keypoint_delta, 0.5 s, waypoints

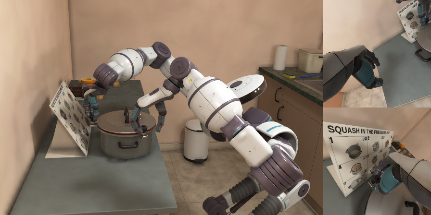R -313 582 1447, 0 100 0, -55 0 83, 29, tips 20 33 153, 34 83 154, 8 82 154. L -30 483 1095, 0 100 0, 98 0 18, 47, tips 22 -24 153, 34 -91 155, 9 -91 154. Base. Camera 762, 1 34 94, 100 -4 0

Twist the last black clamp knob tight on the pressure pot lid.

R500500500506499495498499509t501496500i500503500m500506500 L501499501504500501495500499t500500500i501500500m500499500 B500500500
